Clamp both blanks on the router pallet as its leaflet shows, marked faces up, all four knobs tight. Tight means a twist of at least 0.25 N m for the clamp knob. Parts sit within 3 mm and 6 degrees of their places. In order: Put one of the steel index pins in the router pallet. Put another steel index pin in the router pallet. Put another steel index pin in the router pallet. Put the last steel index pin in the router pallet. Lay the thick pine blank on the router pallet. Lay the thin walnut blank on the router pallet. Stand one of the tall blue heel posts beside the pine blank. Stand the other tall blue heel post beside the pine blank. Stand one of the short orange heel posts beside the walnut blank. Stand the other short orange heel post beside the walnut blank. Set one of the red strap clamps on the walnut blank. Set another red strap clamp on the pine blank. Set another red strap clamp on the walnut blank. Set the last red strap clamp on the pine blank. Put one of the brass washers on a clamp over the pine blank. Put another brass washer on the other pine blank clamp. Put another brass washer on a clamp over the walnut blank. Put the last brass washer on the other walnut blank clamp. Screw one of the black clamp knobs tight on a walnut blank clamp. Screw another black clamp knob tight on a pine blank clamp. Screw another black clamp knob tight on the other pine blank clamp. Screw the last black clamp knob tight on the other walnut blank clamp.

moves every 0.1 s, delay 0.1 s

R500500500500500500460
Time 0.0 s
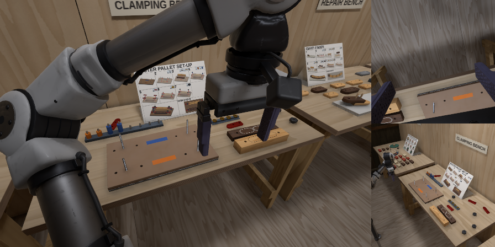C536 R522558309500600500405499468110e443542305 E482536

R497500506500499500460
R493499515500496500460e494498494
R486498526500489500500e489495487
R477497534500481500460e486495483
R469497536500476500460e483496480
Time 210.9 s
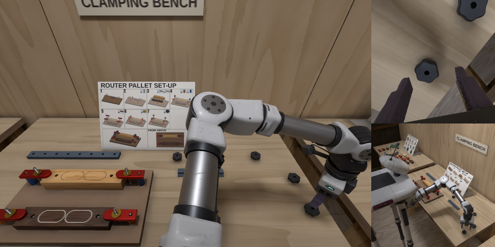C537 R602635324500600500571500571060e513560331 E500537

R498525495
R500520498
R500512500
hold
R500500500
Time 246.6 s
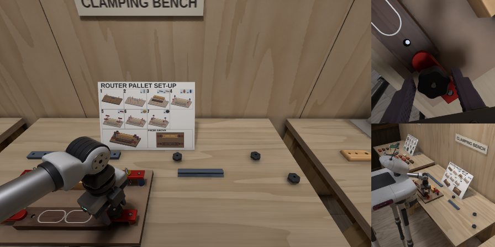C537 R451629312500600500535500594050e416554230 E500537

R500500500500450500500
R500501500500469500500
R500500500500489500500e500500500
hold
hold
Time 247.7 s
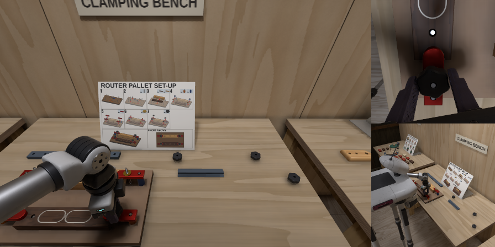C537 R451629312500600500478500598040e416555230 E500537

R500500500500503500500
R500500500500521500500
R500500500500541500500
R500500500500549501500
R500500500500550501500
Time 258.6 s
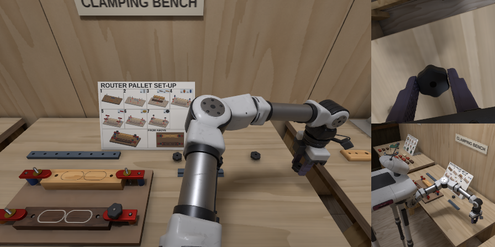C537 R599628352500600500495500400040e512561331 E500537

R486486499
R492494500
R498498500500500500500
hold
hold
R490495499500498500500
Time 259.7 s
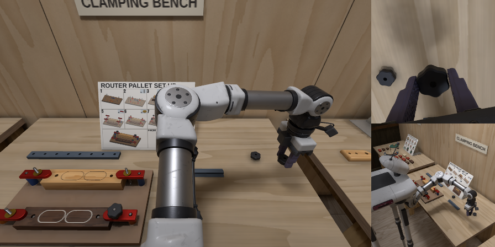C537 R581619351500600501513501401040e493554329 E500537

R461497498499466500500e463499492
R462498498499466500500e465494489
R462498498500466500500e465504491
R462499498500466500500e466506490
R462500498499466500500
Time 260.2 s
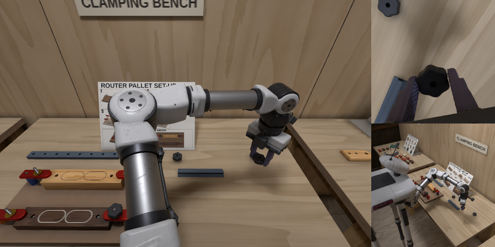C537 R560617350501600501569500427040e472555325 E500537

R462499498499466500500
R462498498499465500500e468505485
R462499498499465500500e469509485
R462500499500466500500e471500481
R463499498500466501500
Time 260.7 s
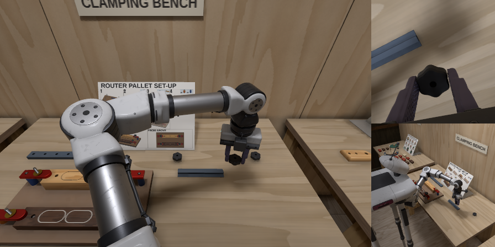C537 R539616349501600500599499484040e454556316 E500537

R463498497500466500500
R462499498499466500500e472506478
R462499498499466500500e473511479
R462499498499466500500e476502476
R462498498500466500500e479493472
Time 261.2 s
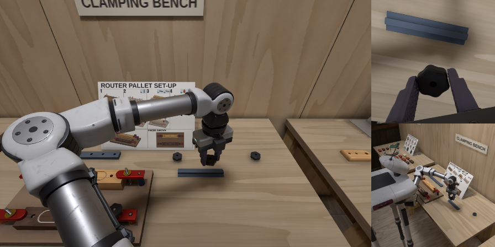C537 R519616348501600500589499547040e439556304 E500537

R462498498500466500500e481492471
R462499498500466500500e484492472
R462499498500466500500e482502474
R462499498500466500500e481511476
R462499498499466500500e484506476
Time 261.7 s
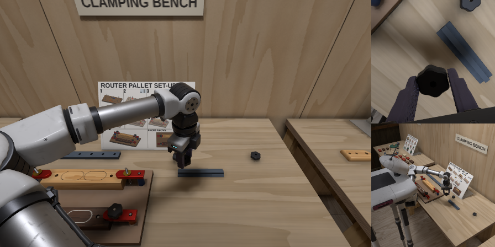C537 R496615346501600501537499593040e425555286 E500537

R462499499499466500500e488497474
R462499498500466500500e490493472
R461499498500466500500e491493472
R459498498500467500500e493493474
R456498498500471501500e493495473
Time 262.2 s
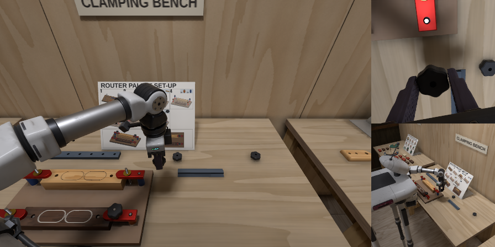C537 R477614346501600500479500598040e421553274 E500537

R454498497500477501500
R461499498500486500500
R473499499500494500500
R486500499
hold
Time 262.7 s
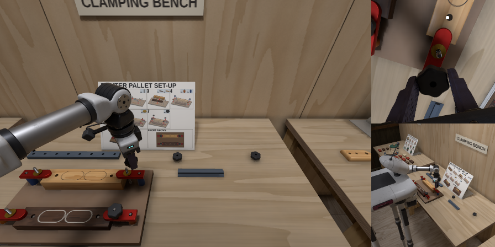C537 R457613345500600500446500584040e418552262 E500537

R500500500500500500500
hold
R499500500
R495502501
R491505501
R489506502
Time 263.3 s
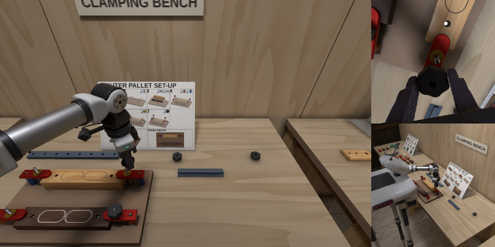C537 R454614345500600500446500584040e417553261 E500537

R490505502
R495506501
R500508499
R502508499
R502508500
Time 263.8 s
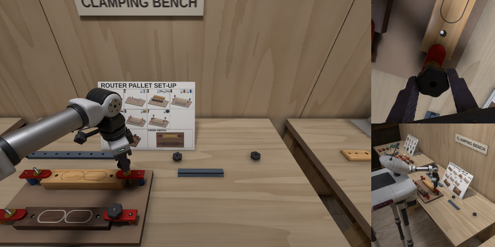C537 R451617345500600500446500584040e417554261 E500537

R501509500
R500510500
R500510500
R500510500
R500506500
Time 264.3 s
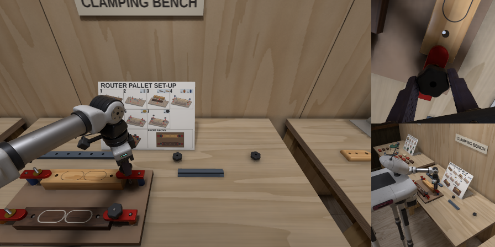C537 R452622345500600500446500584040e416557261 E500537

hold
hold
R500504500500521500500
R500504500500543500500
R500504500500552501500e496517502
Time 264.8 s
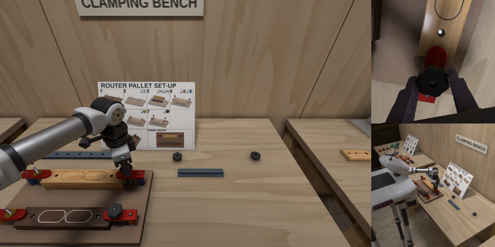C537 R451623345500600500465500594040e416558262 E500537

R500504500500553501500
R500504500500553501500
R500504500500553500500
R500504500500554500500
R500504500500554501500
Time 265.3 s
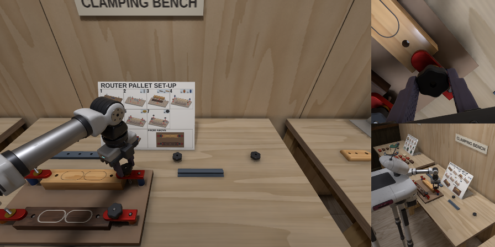C537 R451623345501600500558500582040e414564262 E500537

R500504500500553501500
R500503500500553501500
R500503500500553501500
R500503500500554501500
R500503500500554501500e498513501
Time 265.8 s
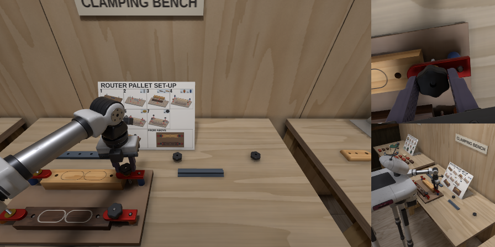C537 R451623345501600500600499497040e413569263 E500537

R500503500500553501500
R500503500500553501500
R500503500500553501500
R500503500501553501500
R500503500501554501500
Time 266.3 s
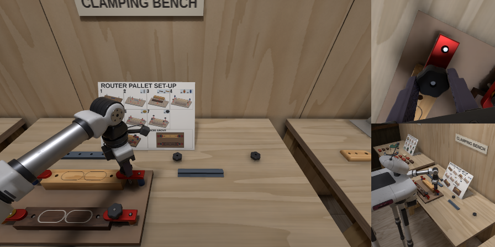C537 R451623345501600500553499415040e413574263 E500537

R500503500501554501500
R500503500501553501500
R500503500501553501500
R500503500501553501500
R500503500501553501500e500509501
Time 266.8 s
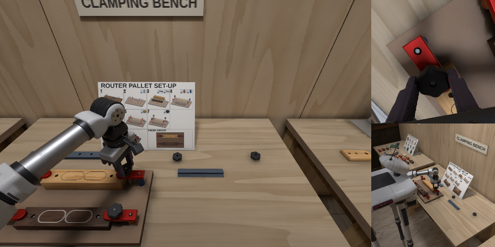C537 R451624345500600500458500409040e413577264 E500537

R500503500500554500500
R500503500500554500500
R500503500500553500500e500492498
R500503500500553500500
R500503500500550501500
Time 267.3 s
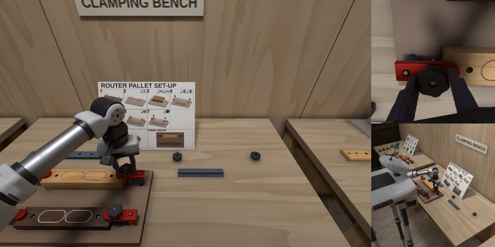C537 R451624345501600500401501485040e413578264 E500537

R500503500500532501500
hold
hold
hold
R500503500500501500515
R500503500500501500510
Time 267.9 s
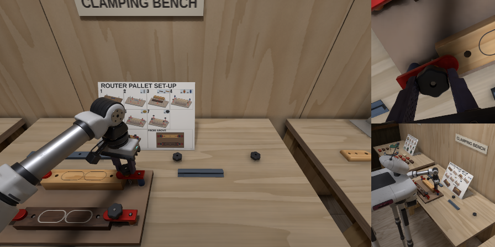C537 R451624345500600500402501522040e413578264 E500537

hold
hold
hold
hold
hold
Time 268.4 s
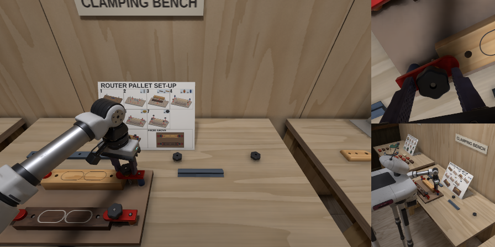C537 R452624345501600500403501523050e413578264 E500537

hold
R500500500500488500500
R500500500500466500500
R500500500500451500500
R500499500500447500500
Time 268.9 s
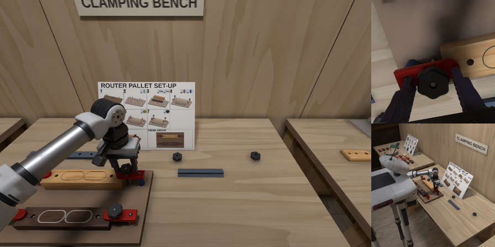C537 R452624345500600500402500480050e413577264 E500537

R500500500500447499500
R500500500500446499500
R500500500500446500500
R500500500500447500500
R500500500500447499500
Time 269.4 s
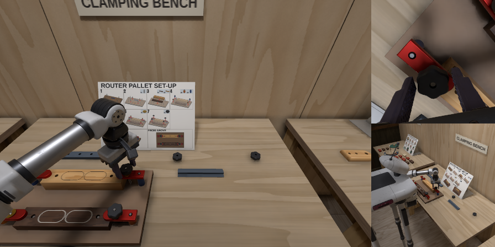C537 R451624345500600500455500411050e413574263 E500537

R500500500500446499500
R500500500500446500500
R500500500500446500500
R500500500500447499500
R500500500500447499500
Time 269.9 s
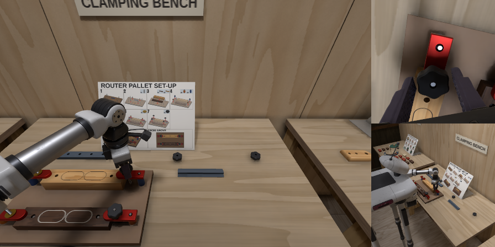C537 R451624345500600500551500414050e413569263 E500537

R500500500500446500500
R500500500500446500500
R500500500500447500500
R500500500500447500500
R500500500500446499500
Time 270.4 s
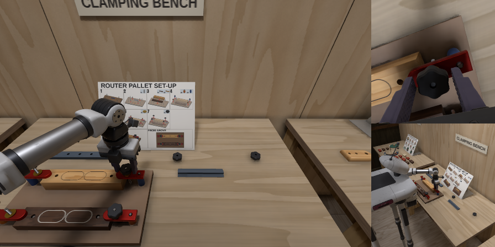C537 R451624345500600500600500497050e415563262 E500537

R500500500500446499500
R500500500500446500500
R500500500500447500500
R500499500500447500500e503489498
R500500500500446500500e499503499
